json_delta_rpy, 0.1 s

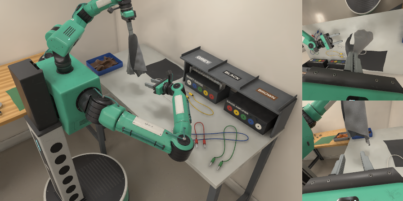R 477 -135 996, -13 97 -19, 99 13 -2, 43. L 482 31 1248, -1 -26 -97, 34 91 -25, 2. Base. Camera -333 -1076 1891, 51 58 -64, 75 -66 0

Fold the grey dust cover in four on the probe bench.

{"right": {"position": {"x": -0.8, "y": 9.4, "z": 1.5}, "rotation": {"roll": 0.4, "pitch": 0.1, "yaw": 1.5}, "grip": 0.37}, "left": {"position": {"x": -0.2, "y": 0.1, "z": -0.7}, "rotation": {"roll": 0.1, "pitch": -0.5, "yaw": -2.5}, "grip": 0.00}}
